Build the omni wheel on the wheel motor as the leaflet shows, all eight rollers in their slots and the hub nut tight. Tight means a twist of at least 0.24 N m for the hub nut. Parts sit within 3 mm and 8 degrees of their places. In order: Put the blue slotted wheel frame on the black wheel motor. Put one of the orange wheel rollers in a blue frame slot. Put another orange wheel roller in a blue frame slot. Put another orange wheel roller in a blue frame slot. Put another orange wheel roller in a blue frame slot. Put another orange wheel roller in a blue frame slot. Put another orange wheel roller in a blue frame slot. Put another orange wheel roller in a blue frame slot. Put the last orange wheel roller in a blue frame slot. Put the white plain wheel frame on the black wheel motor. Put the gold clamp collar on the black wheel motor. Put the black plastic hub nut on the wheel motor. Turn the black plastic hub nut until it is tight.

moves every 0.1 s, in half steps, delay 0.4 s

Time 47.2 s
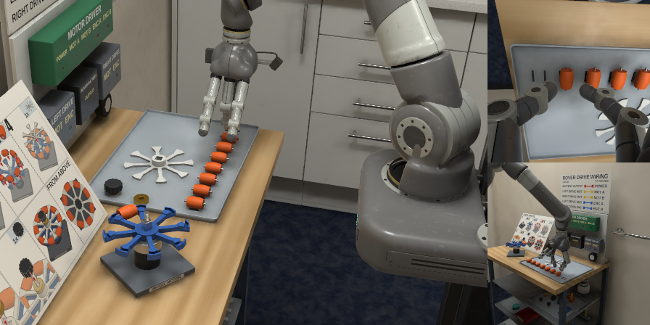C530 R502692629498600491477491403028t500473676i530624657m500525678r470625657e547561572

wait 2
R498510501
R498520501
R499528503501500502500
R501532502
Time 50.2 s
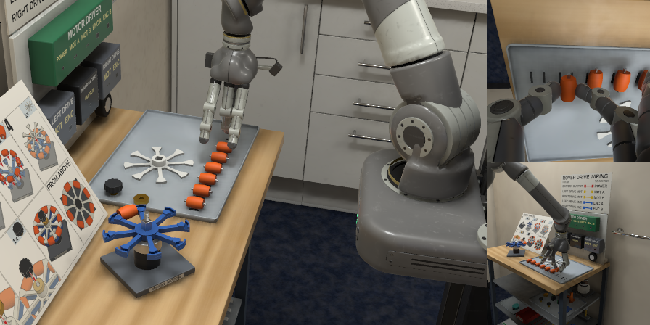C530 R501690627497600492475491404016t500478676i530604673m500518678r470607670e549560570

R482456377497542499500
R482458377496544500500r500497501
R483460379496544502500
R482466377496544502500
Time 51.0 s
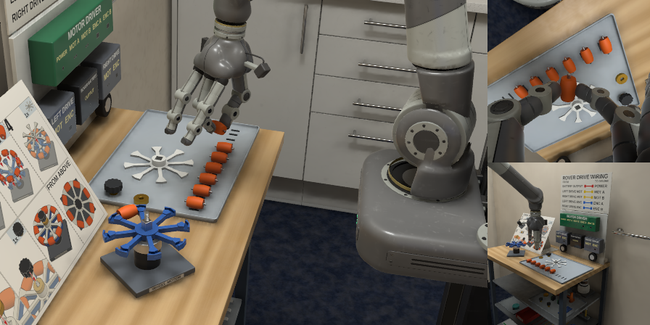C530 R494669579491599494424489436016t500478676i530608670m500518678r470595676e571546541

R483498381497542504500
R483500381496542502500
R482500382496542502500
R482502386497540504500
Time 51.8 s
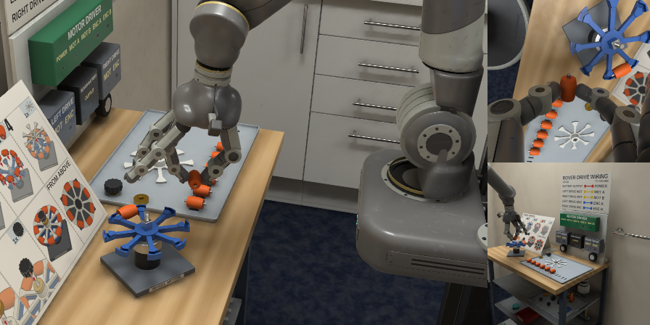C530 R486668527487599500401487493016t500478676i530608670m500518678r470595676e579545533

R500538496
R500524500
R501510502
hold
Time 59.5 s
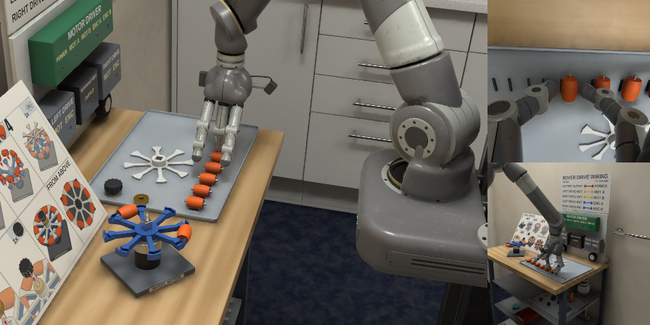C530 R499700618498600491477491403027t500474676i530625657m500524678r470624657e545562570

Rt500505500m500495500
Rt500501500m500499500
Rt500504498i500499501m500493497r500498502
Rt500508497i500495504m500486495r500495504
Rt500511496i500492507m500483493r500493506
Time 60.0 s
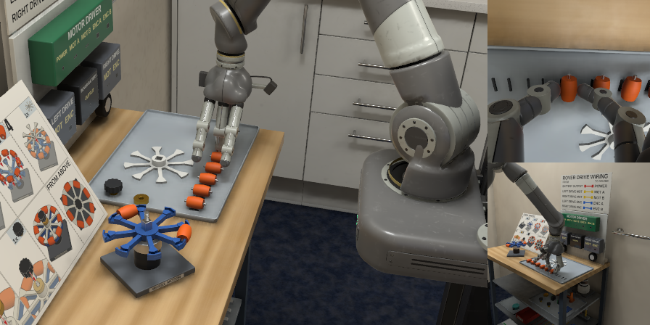C530 R499700618498600491477491403020t500477676i530625657m500521678r470624657e545562570

R500498500t500511496i500492506r500492506
R500492500t500512496i500492506m500484494r500492506
R499482498i500492506r500492506
R498462496i500492505r500492505
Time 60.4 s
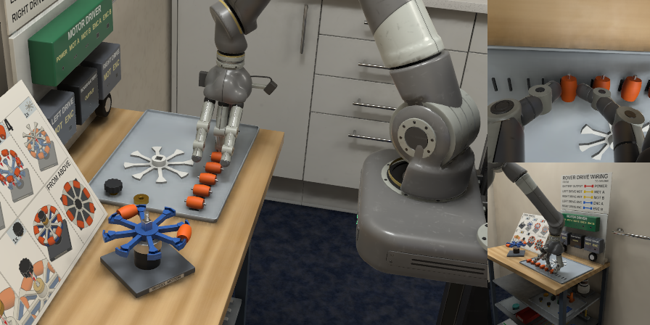C530 R499700618498600492477491403017t500478676i530622660m500519678r470621659e545562570

R497442490i500492505r500492505
R491430469i500492505r500492505
R480428441i500492505r500492504
R468434413497496499500i500493504r500492504
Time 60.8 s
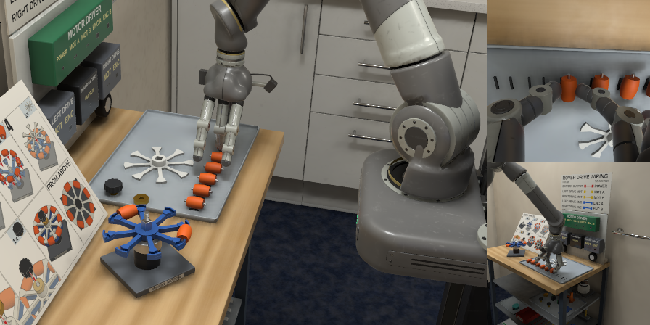C530 R499697618498600492477491403016t500479676i530612667m500519678r470612666e547560568

R463442393i500496502r500493504
R461446385497496499500
R459448382497494499500i500498501r500495503
R459460382496494500500
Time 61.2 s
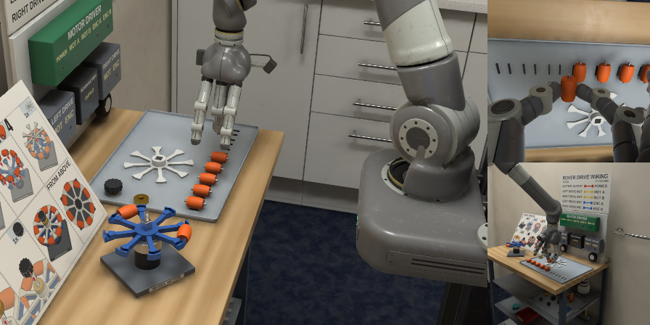C530 R496682608497600492478491403016t500479676i530602673m500519678r470602672e554553557

R457474381496496500500
R457486376496496500500
R455494373496494500500
R455500373496494500500
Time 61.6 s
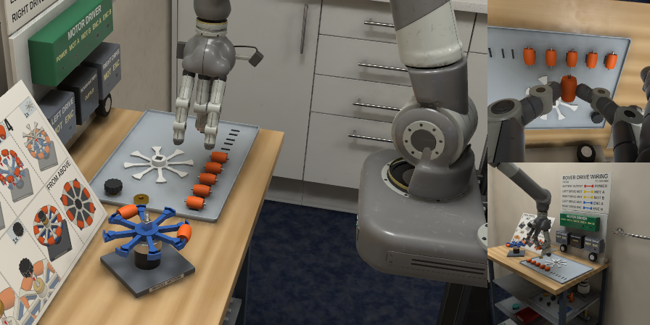C530 R487670582498600490482490402016t500479676i530599675m500519678r470596676e561548546

R458504378496494502500
R463510393
R471520414498498501500
R483538448
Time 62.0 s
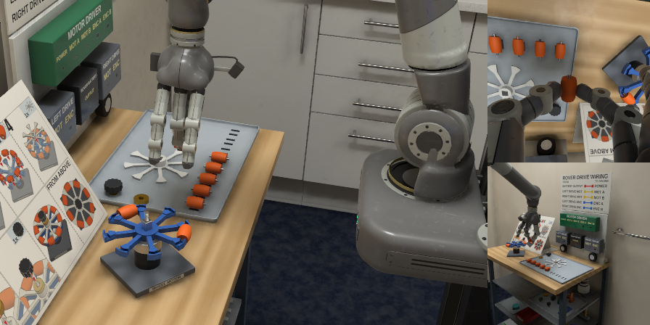C530 R477667554498599488485488402016t500479676i530598675m500519678r470594676e560548541

R491548478496498502500
R497540495
R501526502
R501512502
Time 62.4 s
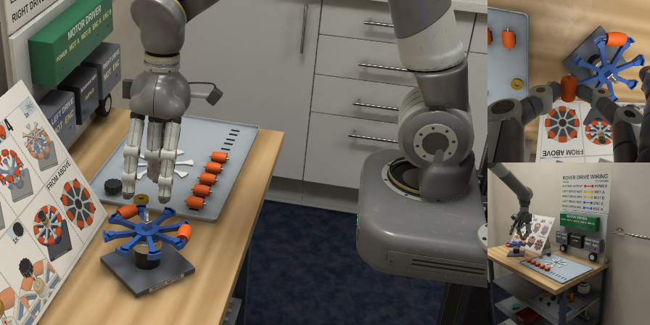C530 R470671532499599487488487402016t500479676i530598675m500519678r470594677e553550538

hold
hold
hold
hold
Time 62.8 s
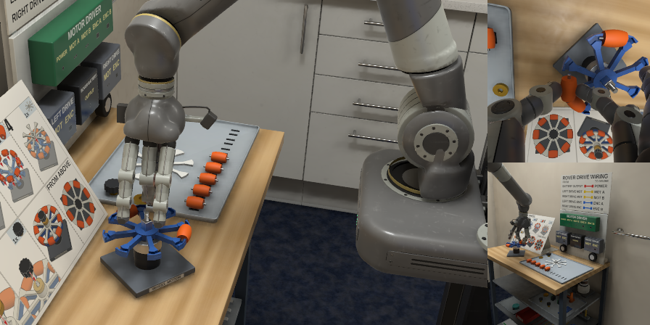C530 R469679531499599486488486402016t500479676i530598675m500519678r470594677e550551539

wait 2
R502506499
R502512499
R500516500
R500518500
R503516501
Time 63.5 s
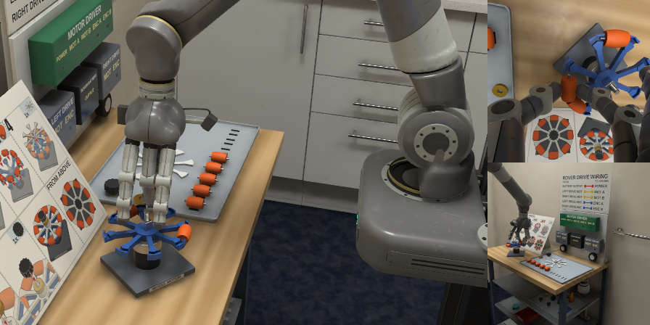C530 R469679531498599486489486402016t500479676i530598675m500519678r470594677e550552539

R500512500
R500506500
hold
hold
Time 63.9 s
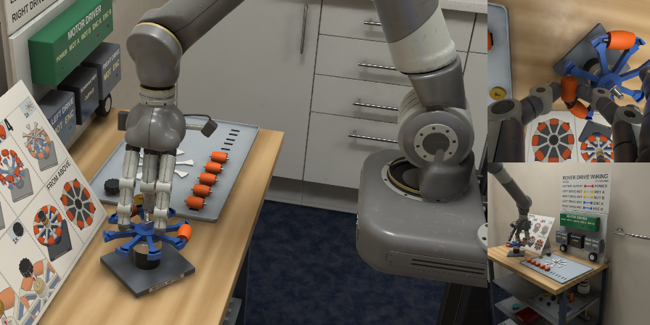C530 R469682531498599486488486402016t500479676i530598675m500519678r470594677e548552539

hold
hold
R500500500502500499500t500506498m500492497
Rt500499500m500499500
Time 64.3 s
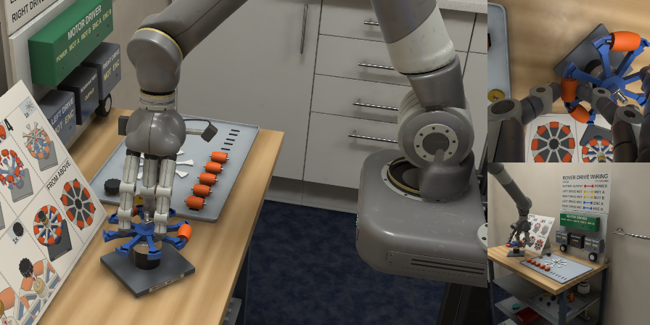C530 R470684531498599486489486402016t500479676i530598675m500519678r470594677e547553539

Rt500498500m500501500
Rt500497500m500502500
Rt500497500m500504500
Rt500497500
Ri500502499r500502499
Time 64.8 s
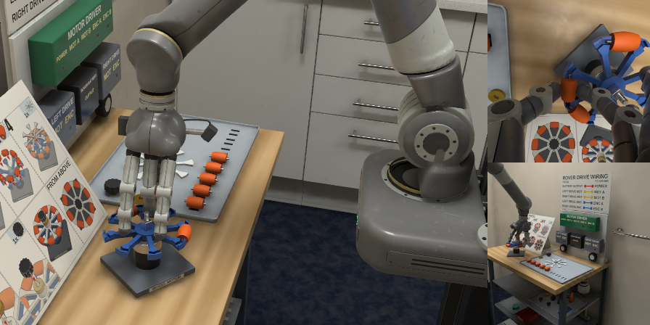C530 R470684531499599487488487402018t500478676i530598675m500520678r470594677e547553539

Rt500498500i500514492r500516492
Ri500516490m500501500r500517491
Ri500515490r500516490
R500494500i500512491r500513491
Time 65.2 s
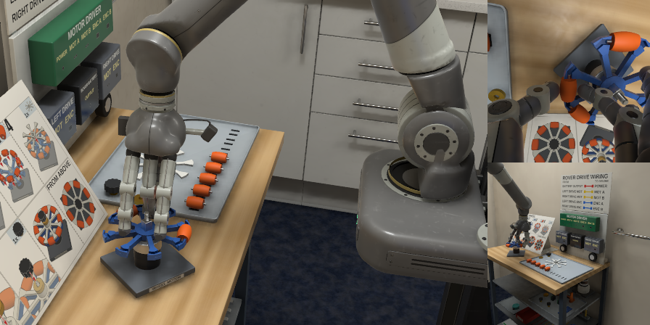C530 R470684531499599487488487402025t500475676i530598675m500523678r470594677e547553539

R500488500i500511491r500513490
R500474500i500509493r500510492
R500454500r500505495
R504442512r500504496
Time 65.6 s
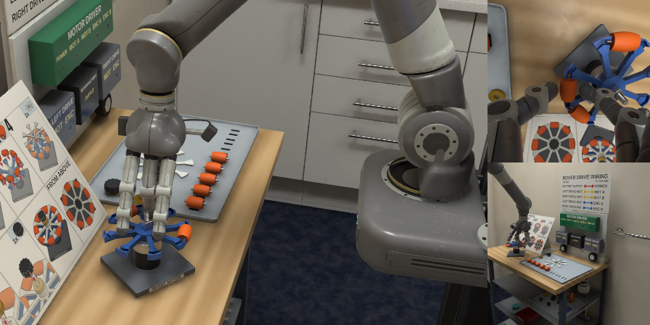C530 R470684531499599487488487402028t500474676i530614666m500524678r470612667e547553539

R510440529r500504496
R521454556500502500500
R532476587502504499500
R538492608501506497500
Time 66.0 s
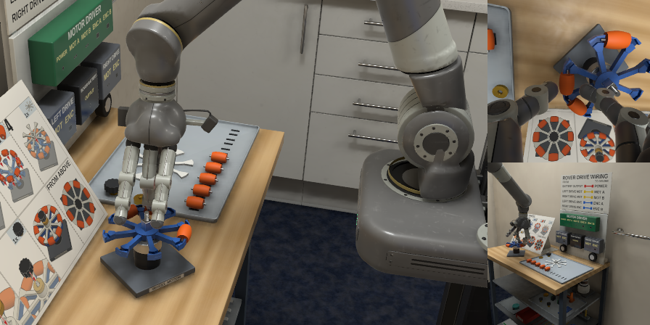C530 R470676531498599487489487402028t500473676i530624657m500525678r470621660e553550538

R540500616501506497500
R542510617504506498500
R543522615504506498500
R541534614504504498500
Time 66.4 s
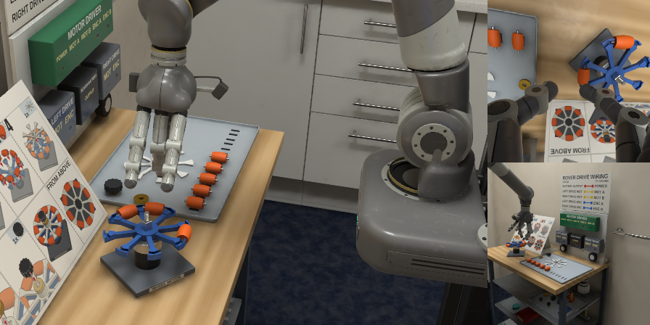C530 R474668543498599487487487402028t500473676i530625657m500525678r470621660e559548539

R540542612504504500500
R539548610504506500500
R541550609504506498500
R535552599504504498500e467520541
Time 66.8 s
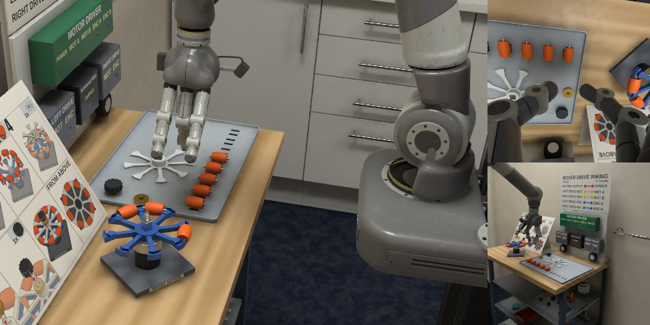C530 R485671573498599489482488402028t500473676i530624657m500525678r470621660e560549546

R527554578503504501500e469522536
R517546547e475518530
R509536522
R503522505
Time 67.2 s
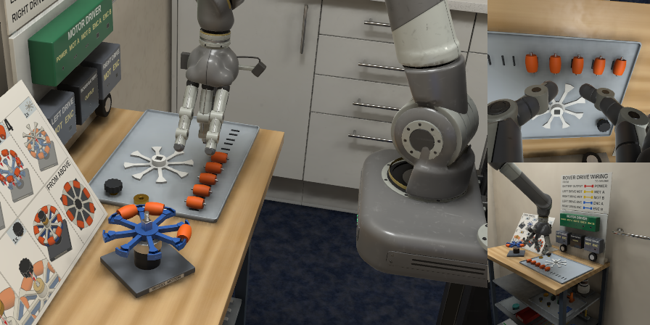C530 R492680595498599490479490403028t500473676i530624657m500525678r470621660e556551554

hold
R499500498502500499500
hold
hold
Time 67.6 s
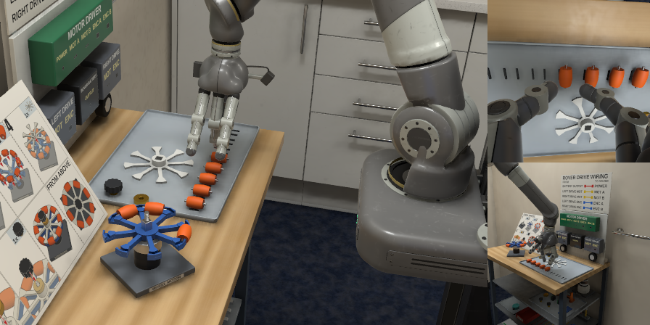C530 R497691607498600491477490403028t500473676i530624657m500525678r470621660e549556561

R500500500
hold
hold
R500508500
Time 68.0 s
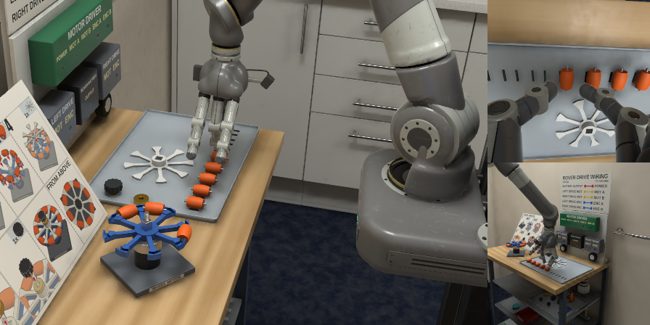C530 R497692607498600492477491403028t500473676i530624657m500525678r470621660e549556561

R501520502
R499528503
R499530503
R500528500
R500520500501502502500
R500510500
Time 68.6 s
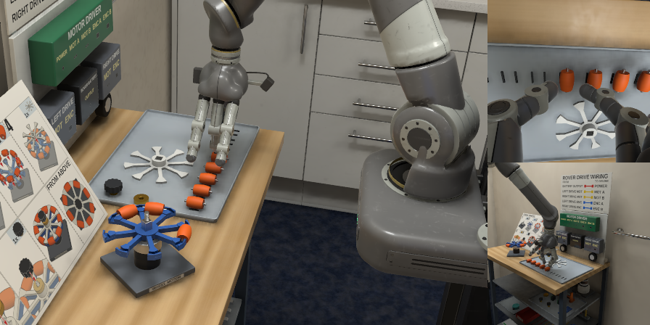C530 R497694607498600491477491403028t500473676i530624657m500525678r470621660e548557562

hold
hold
hold
Rt500504500m500496500r500504497
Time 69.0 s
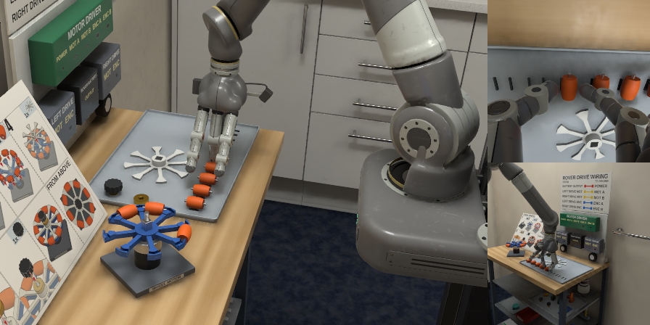C530 R497700607498600492477491403028t500473676i530624657m500524678r470621660e545559565

Rt500505500
Rt500505500m500495500
Rt500505500m500495500
Rt500501500m500499500
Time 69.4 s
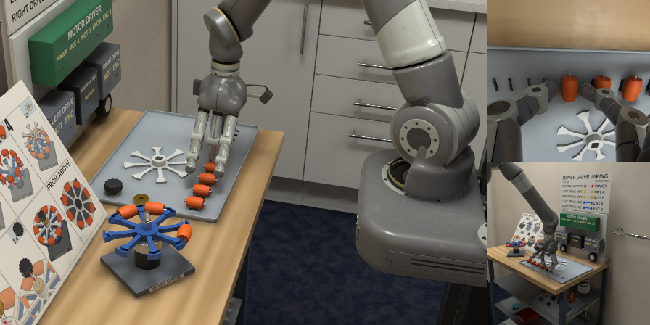C530 R497700607498600492477491403027t500473676i530624657m500524678r470621660e545559565

Rt500504499i500499501m500494498r500499501
Rt500508497i500496504m500487495r500494505
Rt500512495i500491507m500482493r500493506
Ri500491507m500484493r500493506
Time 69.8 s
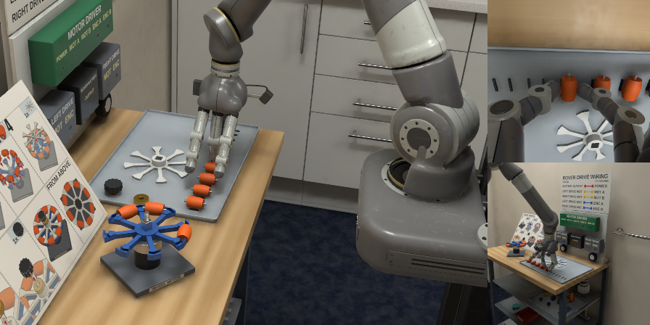C530 R497700607498600492477491403019t500478676i530624657m500520678r470624657e545559565

R500494500t500512496i500492506m500483494r500492506
R500484500i500492506r500492506
R501464497i500492505r500492506
R499446494i500492505m500483493r500492505
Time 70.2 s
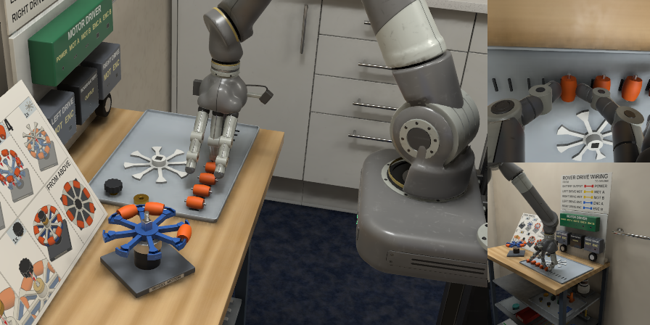C530 R497700607498600492477491403016t500479676i530618662m500519678r470619662e545559565

R497432475500506500500i500492505r500493504
R491430451499512498500i500492505r500496502
R483434421497518499500i500493504r500495503
R480440401497524499500i500496502r500494503
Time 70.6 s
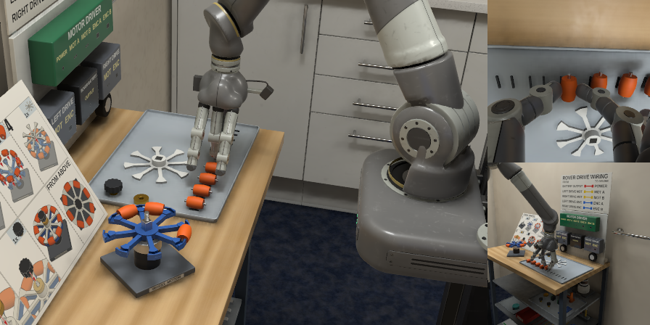C530 R497696607498600492477491403016t500479676i530610668m500519678r470612668e547557563

R480442392498526501500
R478446388496526502500i500498501
R476458385496526500500r500496501
R475472383496526500500
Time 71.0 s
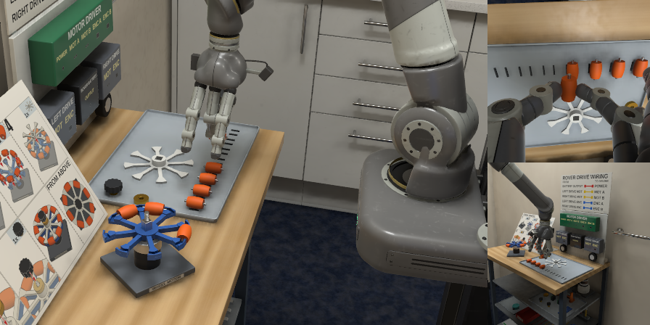C530 R494679593496600492466491406016t500479676i530600674m500519678r470603673e559549549

R475486378496528500500r500496501
R476494376496528502500
R476500376496528502500
R476502380496528502500
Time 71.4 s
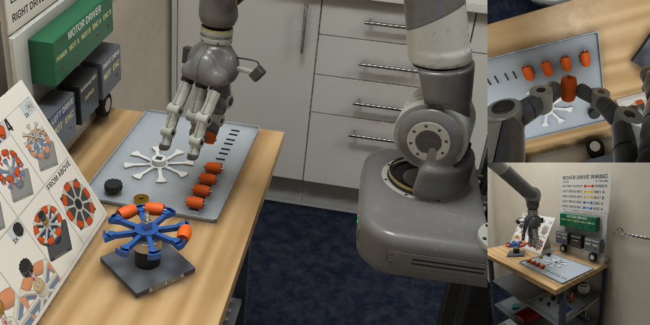C530 R490669571494599492450490414016t500479676i530598675m500519678r470598675e568546541

R481512398496524502500
R484524423496518502500
R491538455498510501500
R496546482498504501500
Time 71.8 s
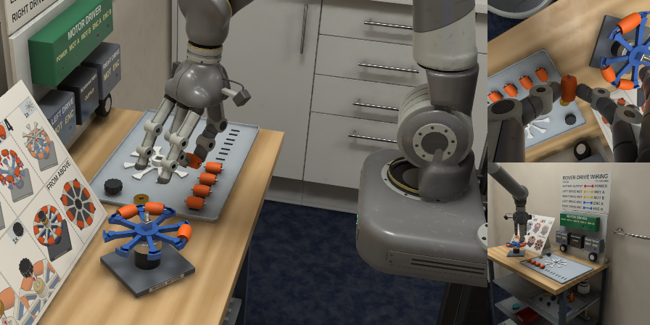C530 R484668540491599492430488429016t500479676i530598676m500519678r470594676e572545535

R498538496
R500524500
hold
R501502502
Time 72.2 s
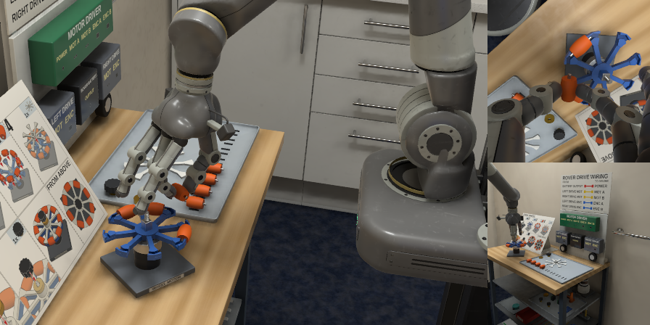C530 R481674525490599492422487438016t500479676i530598676m500519678r470594676e566546534

hold
hold
R500500500
hold
